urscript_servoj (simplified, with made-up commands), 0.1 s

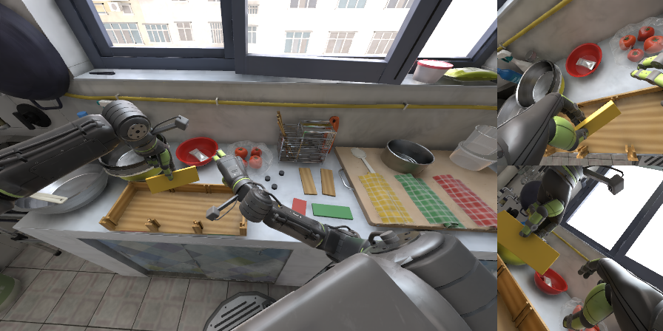R joints 14 26 -38 131 -25 -64 48, 494 -116 190, 69 3 -72, 72 5 69, 81, tips 15 -1 125, 24 95 125, 6 95 125, -10 40 66, -22 39 59. L joints 92 23 -86 89 74 -85 62, 519 43 218, -29 2 -96, -95 7 29, 3, tips 15 -37 124, 23 -55 125, 6 -55 125, -10 -43 56, -22 -42 51. Torso joints 421. Base. Head -25 45. Camera 97 -35 612, 64 -30 -71, -42 -91 0
right: servoj([0.2488, 0.4560, -0.6565, 2.2860, -0.4391, -1.1223, 0.8328])
right: rq_move(41)
right: set_thumb([0.015, -0.001, 0.125])
right: set_index([0.024, 0.095, 0.125])
right: set_middle([0.006, 0.095, 0.125])
right: set_ring([-0.010, 0.040, 0.066])
right: set_little([-0.022, 0.039, 0.059])
left: servoj([1.5999, 0.3930, -1.4925, 1.5518, 1.2877, -1.4905, 1.0874])
left: rq_move(246)
left: set_thumb([0.015, -0.037, 0.124])
left: set_index([0.023, -0.055, 0.125])
left: set_middle([0.006, -0.055, 0.125])
left: set_ring([-0.010, -0.043, 0.056])
left: set_little([-0.022, -0.042, 0.051])
set_torso([0.421])
set_base([0.000, 0.000, 0.0000])
set_head([-0.4347, 0.7856])

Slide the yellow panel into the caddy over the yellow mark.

right: servoj([0.3112, 0.5288, -0.6127, 2.3101, -0.1915, -1.2164, 0.7679])
right: rq_move(42)
right: set_ring([-0.010, 0.041, 0.065])
right: set_little([-0.021, 0.040, 0.059])
left: servoj([1.5797, 0.4624, -1.4979, 1.6733, 1.2405, -1.4451, 1.0874])
left: rq_move(255)
left: set_thumb([0.017, -0.061, 0.113])
left: set_index([0.020, -0.042, 0.119])
left: set_middle([0.005, -0.042, 0.118])
left: set_little([-0.021, -0.041, 0.051])
set_base([0.000, 0.000, 0.0004])
